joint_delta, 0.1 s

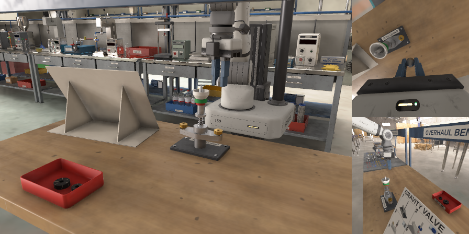R joints -13 11 103 0 66 -148, 514 103 258, 0 0 -100, 33 94 0, 20. Torso joints 505. Base. Camera 1275 421 420, -81 -50 -31, -52 85 -1

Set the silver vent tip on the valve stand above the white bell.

R510487516499497490480 B500500500
